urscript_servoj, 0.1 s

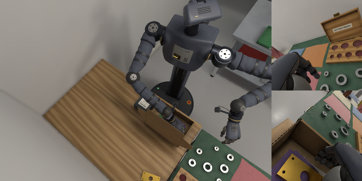R joints 71 2 -108 76 76 -31 -3, 449 170 61, 2 0 -100, 13 99 1, 67, tips 15 6 124, 21 88 126, 4 88 126, -13 88 121, -28 90 109. L joints 73 96 -77 131 45 -62 75, 458 421 302, 19 -1 -98, -89 -41 -17, 13, tips 15 -27 124, 15 -67 126, 6 -43 74, -10 -40 66, -22 -39 59. Torso joints 810. Base. Camera 866 133 1386, -37 -25 -89, -49 87 -5
servoj([1.2389, 0.0264, -1.8920, 1.3240, 1.3285, -0.5332, -0.0578]) # right
rq_move(77) # right
set_thumb([0.015, 0.006, 0.124]) # right
set_index([0.021, 0.088, 0.126]) # right
set_middle([0.004, 0.088, 0.126]) # right
set_ring([-0.013, 0.088, 0.121]) # right
set_little([-0.028, 0.090, 0.109]) # right
servoj([1.2721, 1.6733, -1.3519, 2.2874, 0.7903, -1.0752, 1.3010]) # left
rq_move(220) # left
set_thumb([0.015, -0.027, 0.124]) # left
set_index([0.015, -0.067, 0.126]) # left
set_middle([0.006, -0.043, 0.074]) # left
set_ring([-0.010, -0.040, 0.066]) # left
set_little([-0.022, -0.039, 0.059]) # left
set_torso([0.810])
set_base([0.000, 0.000, 0.0000])

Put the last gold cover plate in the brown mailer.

servoj([1.3094, 0.0520, -1.8796, 1.4104, 1.3327, -0.5707, 0.0029]) # right
rq_move(78) # right
servoj([1.2711, 1.6733, -1.3531, 2.2874, 0.7882, -1.0741, 1.3024]) # left
set_thumb([0.015, -0.027, 0.125]) # left
set_index([0.015, -0.066, 0.126]) # left
set_base([0.000, 0.000, -0.0002])
